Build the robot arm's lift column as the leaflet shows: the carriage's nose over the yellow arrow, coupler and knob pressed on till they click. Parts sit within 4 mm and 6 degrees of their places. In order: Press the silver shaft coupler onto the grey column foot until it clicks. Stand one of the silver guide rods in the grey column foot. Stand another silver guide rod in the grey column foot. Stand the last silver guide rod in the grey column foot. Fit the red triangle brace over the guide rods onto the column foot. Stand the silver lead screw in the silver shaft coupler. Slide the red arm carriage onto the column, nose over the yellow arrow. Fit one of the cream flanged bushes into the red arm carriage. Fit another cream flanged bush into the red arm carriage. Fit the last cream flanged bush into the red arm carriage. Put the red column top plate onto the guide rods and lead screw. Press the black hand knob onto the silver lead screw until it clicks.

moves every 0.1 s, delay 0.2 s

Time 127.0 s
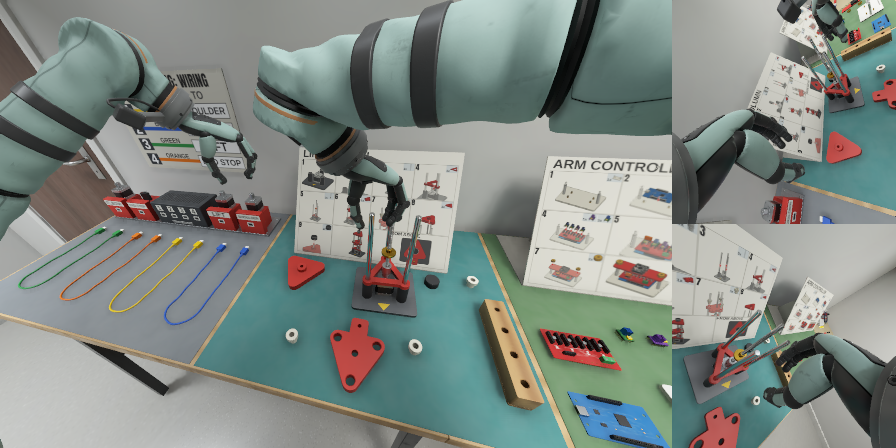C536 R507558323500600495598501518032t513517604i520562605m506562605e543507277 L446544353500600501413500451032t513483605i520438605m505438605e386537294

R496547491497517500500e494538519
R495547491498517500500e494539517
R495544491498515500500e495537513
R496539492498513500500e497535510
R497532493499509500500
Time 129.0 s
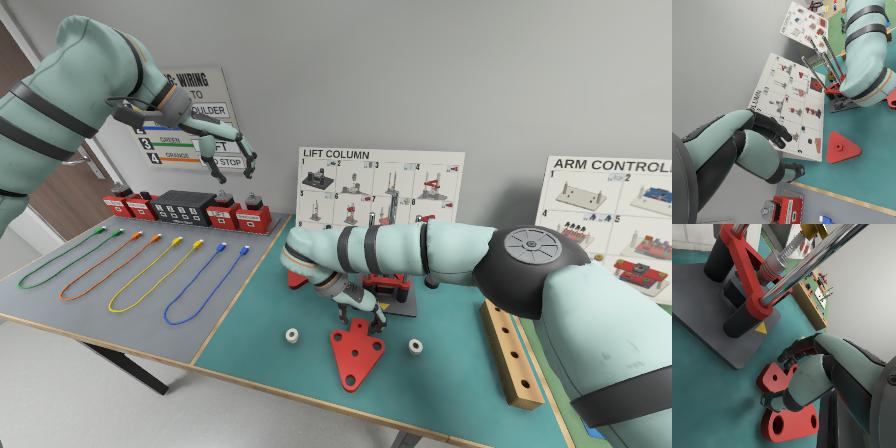C536 R503612315497599489597501474046t512510604i520568605m506569605e541546290 L446543353500600501413500451032t513483605i520438605m505438605e386537294

hold
Rt500506500i500495500m500495500
R501499499
Rt500506500i500495500m500495500
Rt500504500i500495500m500495500
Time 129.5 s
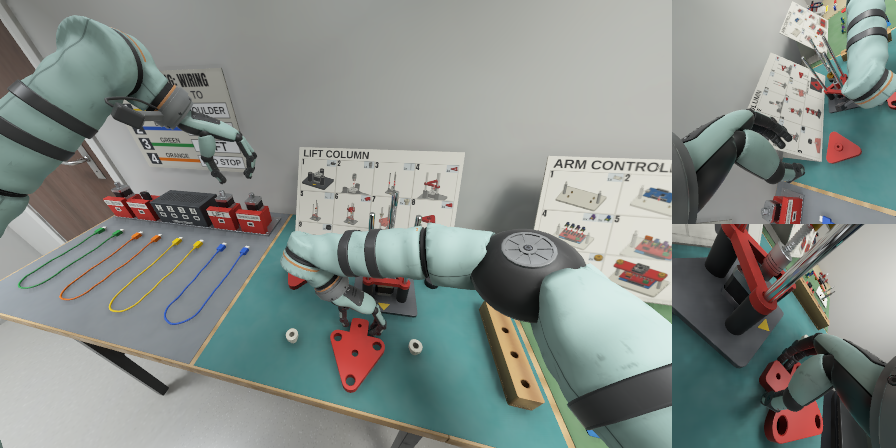C536 R503613315496599490597501474039t512514604i520565605m506565605e541547290 L446543353500600501413500451032t513483605i520438605m505438605e386537294

Rt500504500i500495500m500495500
Ri500495500m500495500
Rt500499500i500499500m499500500
Rt501508499i500495499m499496499
Rt501516497i499492498m500493498
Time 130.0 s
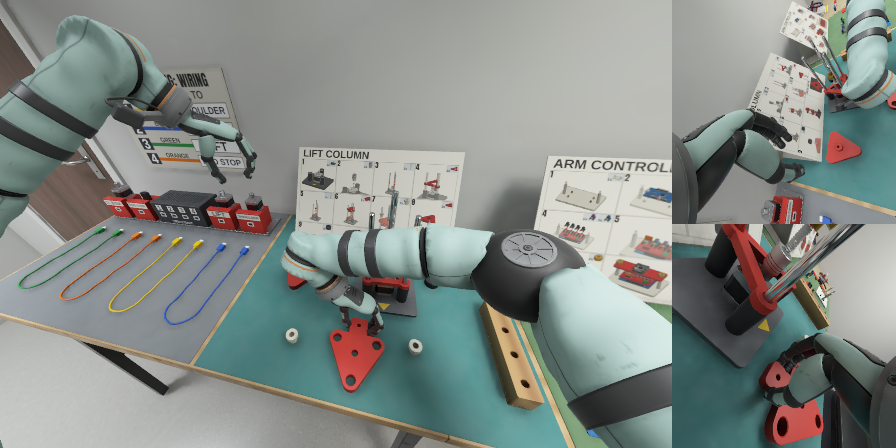C536 R503613315496599490597501474030t512517604i520559606m505560605e541547290 L446543353500600501413500451032t513483605i520438605m505438605e386537294

Rt502521494i499489497m500490497
hold
R500493499t502521494i499489497m499490497
R500483499
R500475499500504500500
R498469499499511500500
R497469499499516501500
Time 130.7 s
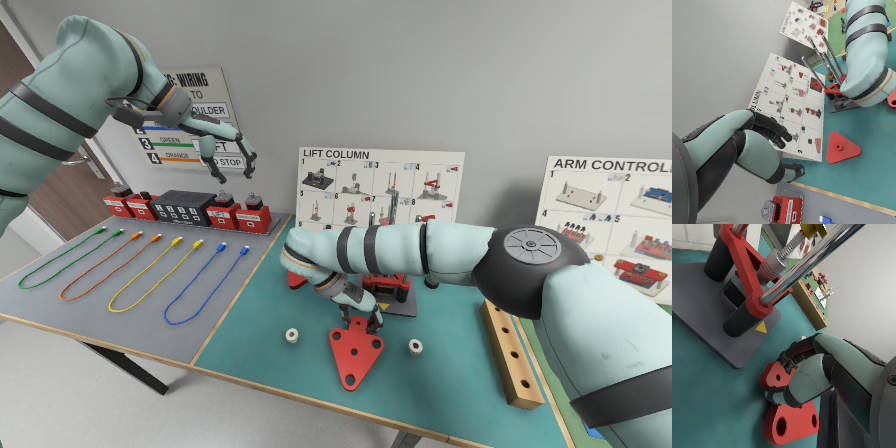C536 R502608315496599490596501473029t513518605i521559605m505560606e541542290 L446543353500600501413500451032t513483605i520438605m505438605e386536294

R497474500500518501500
R497478500499518500500
R496479500499518500500e492489495
R496478499500518501500e493489497
R496478499499518501500e495491496
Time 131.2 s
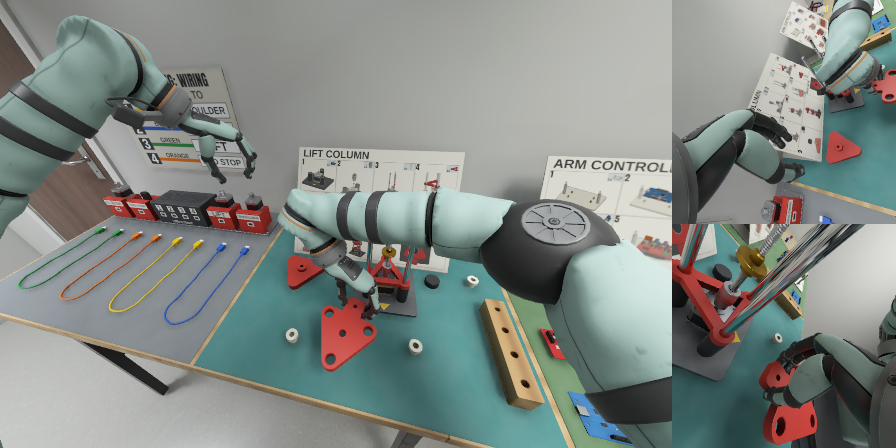C536 R500594315493599490583501445030t512517605i521560605m505560606e538535288 L446543353500600501413500451032t513483605i520438605m505438605e386537294

R497479499499519501500e494491497
R497479499500518501500
R497478499500518501500
R497479499499518501500
R496479499499518501500
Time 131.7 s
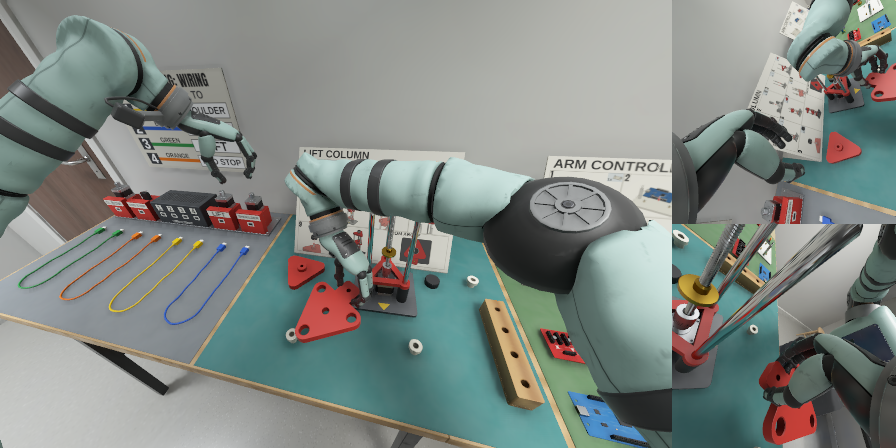C536 R497583316488599493559502419030t512517605i521560605m505560606e538530287 L446543353500600501413500451032t513483605i520438605m505438605e386537294

R495478498500519501500
R496478498500519500500
R497478498499518501500
R497478498500518501500
R496479498500518501500
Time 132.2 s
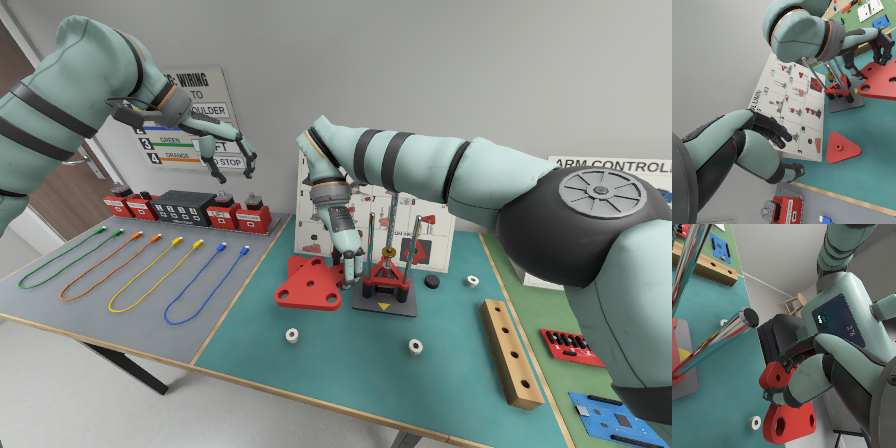C536 R494571317486599497526501403030t512517605i521560605m505560606e540528287 L446543353500600501413500451032t513483605i520438605m505438605e386537294

R496479498500518501500e506497500
R496479498500518501500 Le500499499
R496478498500519501500
R496478498500519502500
R497480498500518502500
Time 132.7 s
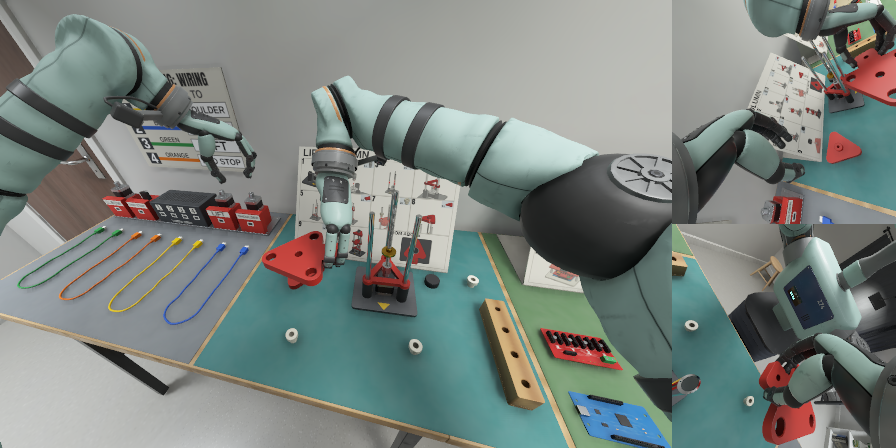C537 R491559317484599503491502400030t512517605i521560605m505560606e545527287 L446543353500600501413500451032t513483605i520438605m505438605e385536293

R497480498500518501500
R498481499500519501500
R499482499500519501500
R501482499500518501500
R503483500500518501500
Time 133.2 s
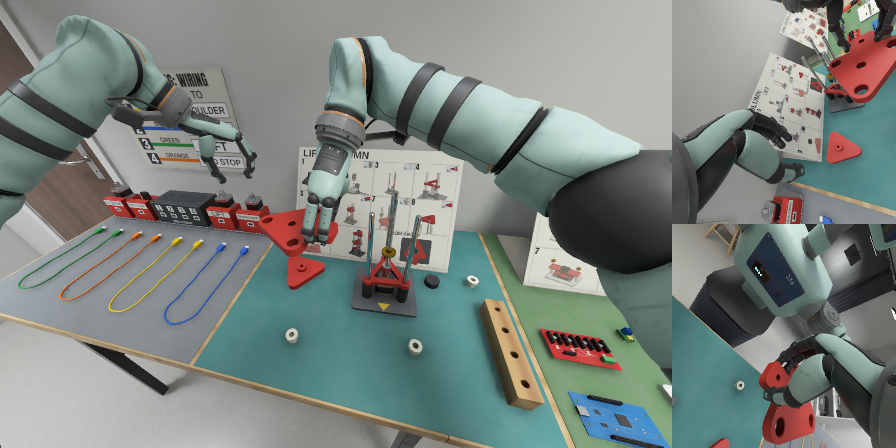C536 R488549318485598509456502410030t512517605i521560605m505560606e552526287 L446543353500600501413500451032t513483605i520438605m505438605e385536293

R505485500501518502500
R507487500501518501500
R509488500500519501500
R510489500500519501500
R511491500501518501500e518508499
